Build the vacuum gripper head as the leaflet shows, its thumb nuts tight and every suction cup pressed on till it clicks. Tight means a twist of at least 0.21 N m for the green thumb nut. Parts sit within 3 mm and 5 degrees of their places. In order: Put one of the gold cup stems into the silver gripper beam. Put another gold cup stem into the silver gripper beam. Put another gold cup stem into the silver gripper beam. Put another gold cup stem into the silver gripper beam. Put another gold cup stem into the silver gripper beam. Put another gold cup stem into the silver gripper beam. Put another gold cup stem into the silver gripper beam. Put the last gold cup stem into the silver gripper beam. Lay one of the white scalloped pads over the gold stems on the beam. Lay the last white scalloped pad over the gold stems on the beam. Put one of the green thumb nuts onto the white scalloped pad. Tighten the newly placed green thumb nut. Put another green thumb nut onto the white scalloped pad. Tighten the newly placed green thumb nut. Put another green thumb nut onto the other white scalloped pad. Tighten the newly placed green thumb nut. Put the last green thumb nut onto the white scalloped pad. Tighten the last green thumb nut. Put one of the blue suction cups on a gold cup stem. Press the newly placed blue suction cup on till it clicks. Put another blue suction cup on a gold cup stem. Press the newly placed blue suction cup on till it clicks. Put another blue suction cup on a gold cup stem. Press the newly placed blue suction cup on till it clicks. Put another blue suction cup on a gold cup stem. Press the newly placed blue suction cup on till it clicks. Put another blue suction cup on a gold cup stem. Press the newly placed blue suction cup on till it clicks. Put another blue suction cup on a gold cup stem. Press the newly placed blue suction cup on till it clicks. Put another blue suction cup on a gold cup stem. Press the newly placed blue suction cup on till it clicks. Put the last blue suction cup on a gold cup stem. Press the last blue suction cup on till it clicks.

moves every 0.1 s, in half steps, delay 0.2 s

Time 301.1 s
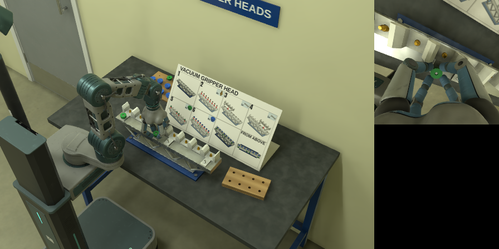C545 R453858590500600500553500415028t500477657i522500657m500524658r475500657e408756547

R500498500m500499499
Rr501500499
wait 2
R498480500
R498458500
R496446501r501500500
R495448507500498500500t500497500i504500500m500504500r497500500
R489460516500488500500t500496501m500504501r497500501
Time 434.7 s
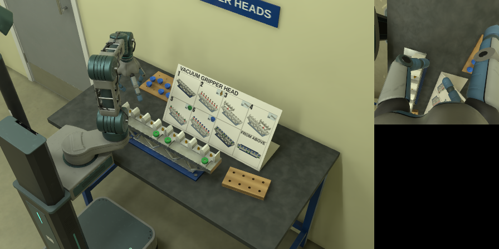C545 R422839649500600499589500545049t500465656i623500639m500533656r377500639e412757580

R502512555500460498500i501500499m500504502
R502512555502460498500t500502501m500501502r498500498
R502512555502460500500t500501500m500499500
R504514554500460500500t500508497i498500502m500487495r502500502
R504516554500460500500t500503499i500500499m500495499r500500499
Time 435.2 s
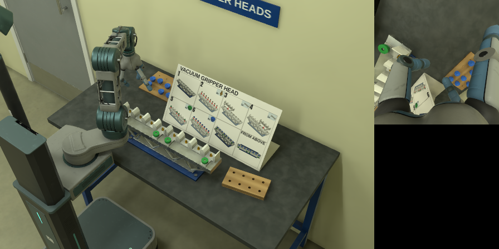C545 R423842663500600500567500575049t500466657i624500639m500534657r376500639e412758595

R504518552502462498500t500508497i498500502m500488496r502500502
R507522550502462498500t500499501i501500499m500502501r499500499e507522546
R509524549500460500500t500504499i498500502m500494498r502500502
R509526549500460500500t500496502i501500499m500508503r499500499
R511528549502460500500t500497502
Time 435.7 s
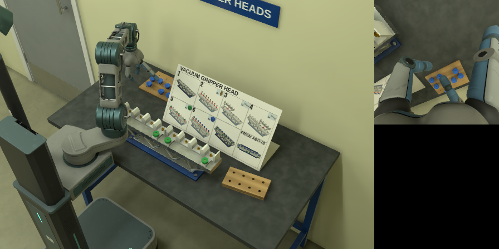C545 R424846677500600500536500593030t500474655i623500639m500523654r377500639e414763609

R511532547502460500500i502500498r498500498
R516536544502460500500
R514538541502460498500
R514538541502460498500
R516536542500462498500
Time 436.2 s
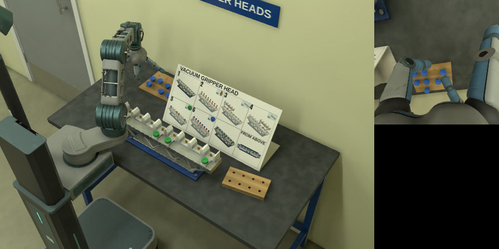C545 R427854690499600499499501600041t500470657i624500638m500530657r376500638e416770622

R517538540500462500500
R515540540500460500500
R517546538502466500500
R519558536502480498500
R518562532502492498500
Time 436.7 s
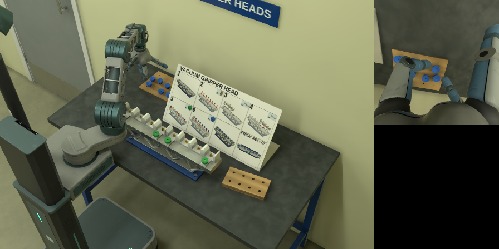C545 R431864700500600499463501593042t500470657i624500638m500530657r376500638e417778633

R516552523
R510534514
hold
R500502500500500500500
R500500500
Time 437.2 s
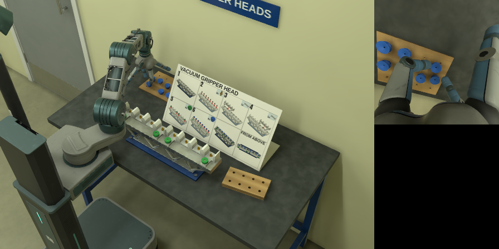C545 R435878708500600500454500589042t500470657i624500638m500530657r376500638e419788642

hold
hold
hold
R502512500
R502524500
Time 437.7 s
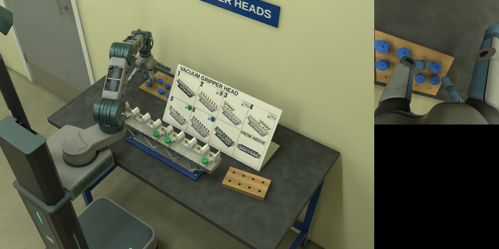C545 R435878708500600500454500589042t500470657i624500638m500530657r376500638e419788642

R502528500
R500524500
R500522500
R500522500
R500514500
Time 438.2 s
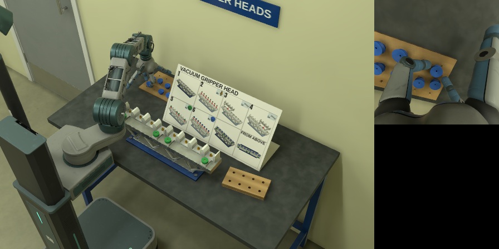C545 R436884708500600500454500589042t500470657i624500638m500530657r376500638e420790644

hold
R500500500
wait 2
Rt500505500m500496500
hold
Rt500505500
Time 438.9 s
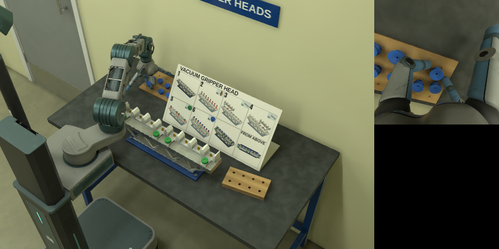C545 R436886708500600500454500589042t500470657i624500638m500530657r376500638e420791644

Rt500505500m500496500
Rt500505500m500496500
Rt500505500m500496500
Rt500505500m500496500
Rt500504498m500495498
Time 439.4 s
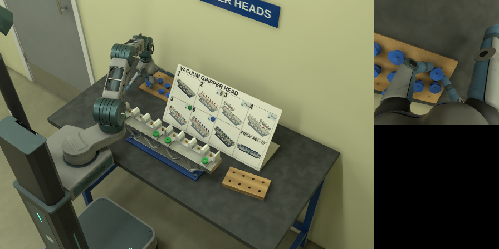C545 R436886708500600500454500589029t500477658i624500638m500525657r376500638e420791644

Rt500510494i497500503m500484492r503500503
Rt500517490i494500506m500473485r506500506
Rt500518490i493500506m500471483r507500506
Ri492500506r508500506
Ri493500506r507500506
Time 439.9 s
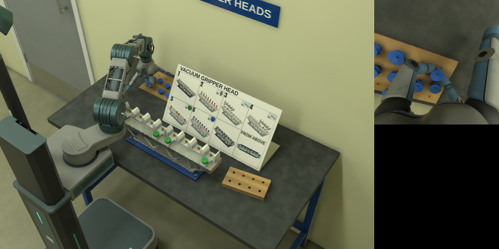C545 R436886708500600500454500589023t500481656i622500640m500523657r378500640e420791644

Ri493500505r507500505
Ri493500505r507500505
R500498500i494500504r506500504
R500486500i494500504r506500504
R500474500
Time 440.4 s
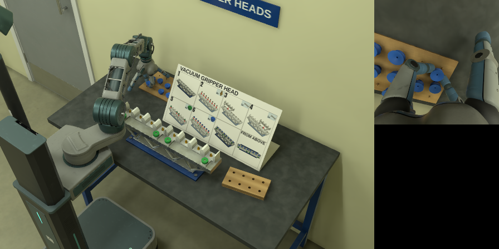C545 R436886708500600500454500589023t500481656i611500649m500523657r389500649e420791644

R500468500
R500468500
R498466498e500490488
R499466494
R499464485500506500500
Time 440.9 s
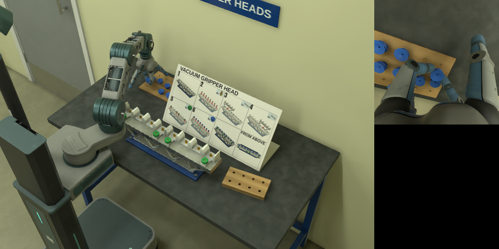C545 R436880708500600500454500589023t500481656i605500652m500523657r395500653e420789643

R496460479500512500500
R489448461500518500500
R486436444500524500500
R484426434500528500500
R483424431498530502500
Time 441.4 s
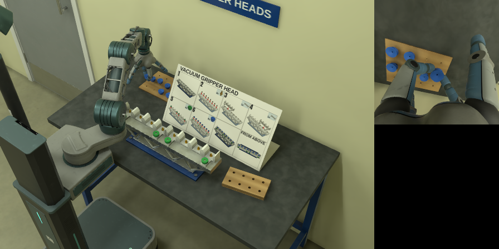C545 R435870703500600500461500592023t500481656i605500653m500523657r395500653e419782636

R482428425498530502500
R483434421498530502500
R483442411498528502500
R481452407498526502500
R480466402498524500500
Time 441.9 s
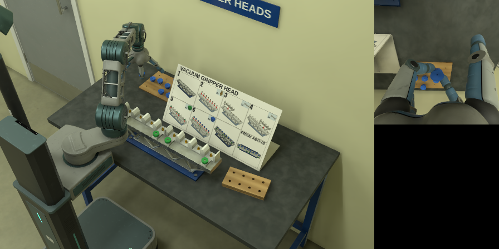C545 R430851685501600501487499599023t500481656i605500653m500523657r395500653e416767616

R481476400498520500500
R479482398498520502500
R479482396498520502500
R481484397498520502500
R481486400500518502500
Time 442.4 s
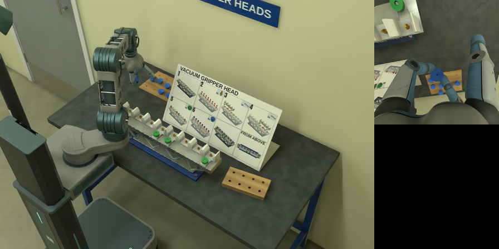C545 R425842660501600501508499600022t500481656i605500653m500523657r395500653e414758591

R481490407500518502500
R484494415498516502500
R488510437498512502500
R492526460498506502500
R496540479
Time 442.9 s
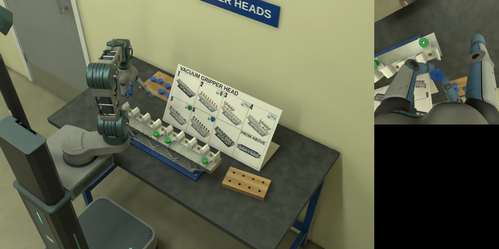C545 R420839634501600501525499597022t500481656i605500653m500523657r395500653e411757565

R498544489
R499538494
R499532496
R500528500t500516492m500471483
R500524500
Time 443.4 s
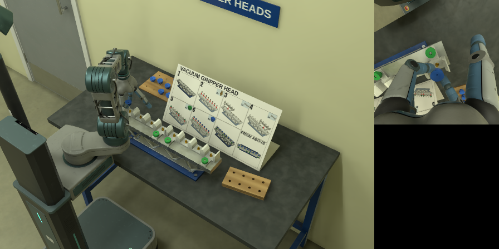C545 R419848628500600500527500596022t500481656i605500653m500523657r395500653e411757562

R500514500
hold
R500500500
hold
hold
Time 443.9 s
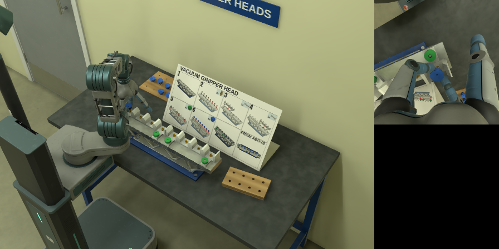C545 R419853628500600500527500596022t500481656i605500653m500522656r395500653e412757564

hold
R502502502
R503506505
R503508505
R501508504
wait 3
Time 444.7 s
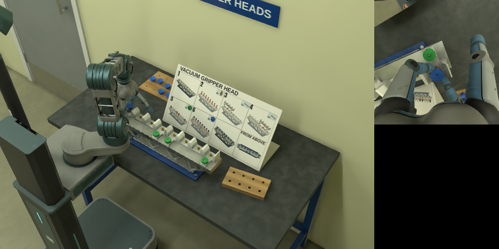C545 R420855629500600500527500596022t500481656i605500653m500522656r395500653e412756565

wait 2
R500502498
R500504498
R500506498
R500506500
R500506500
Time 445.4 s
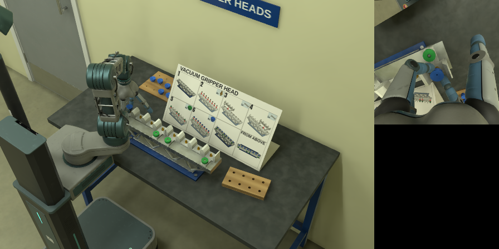C545 R420856629500600500527500596022t500481656i605500653m500522656r395500653e412756566

R500506500
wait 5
R500504500t500518490m500467479
Rt500519490m500466478
R500506498
R500508498
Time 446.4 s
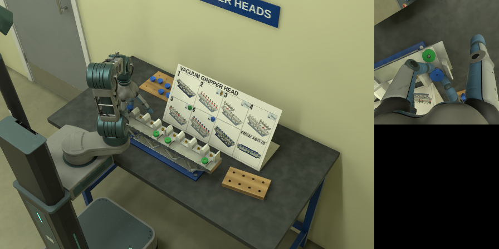C545 R420857629500600500527500596022t500481656i605500653m500522656r395500653e412756566

hold
R500508500
hold
hold
hold
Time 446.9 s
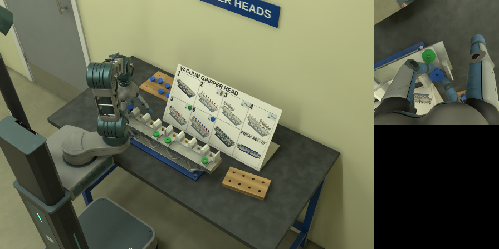C545 R420857629500600500527500596022t500481656i605500653m500522656r395500653e412756567

hold
hold
R500508498
R500510498
R500512498
hold
R500510498
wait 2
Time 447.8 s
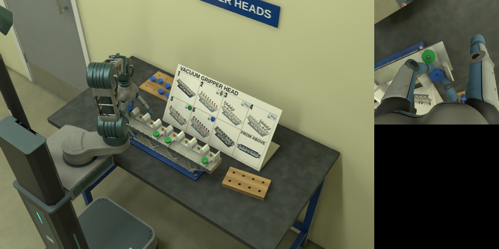C545 R420858629500600500527500596022t500481656i605500653m500522656r395500653e412756567

hold
hold
hold
hold
R500510500
R500512498
R500514498
R500516498
Rt500521488m500469481
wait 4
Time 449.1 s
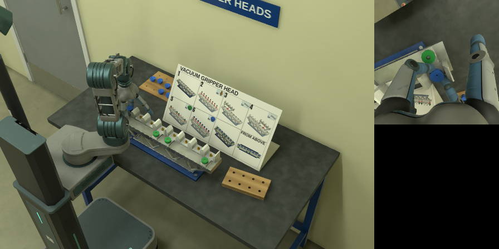C545 R420858629500600501527499596021t500481656i605500653m500521656r395500653e412756567

R500516498
hold
R500518498
hold
R500518498
hold
R500508500
hold
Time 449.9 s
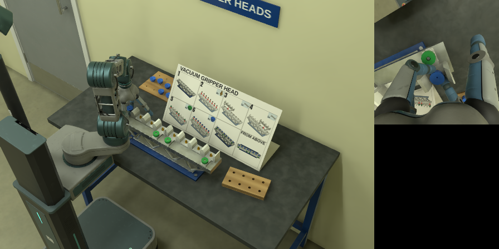C545 R420860629500600500527500596014t500485654i605500653m500518654r395500653e412756568

hold
R500506500
R500502500
R500500500
R500498500
R500496500
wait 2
R500496500
hold
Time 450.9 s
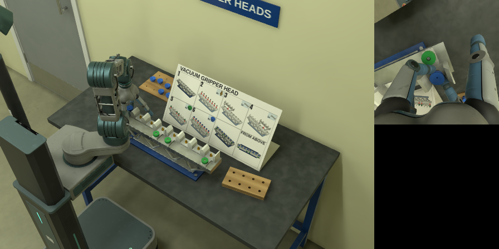C545 R420860629500600500527500596013t500485654i605500653m500517654r395500653e412756568

hold
hold
R500494500
hold
R500492500
R500494500
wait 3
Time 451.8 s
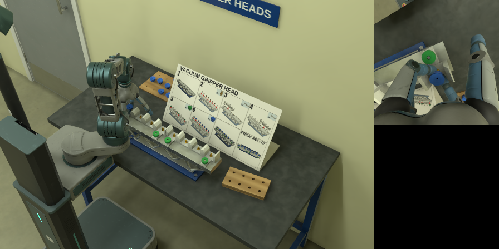C545 R420859629500600500527500596011t500486653i605500653m500516654r395500653e412756567

hold
hold
R500502500500494500500
R500504500500488500500
R500504500500488500500
R500504500500490500500
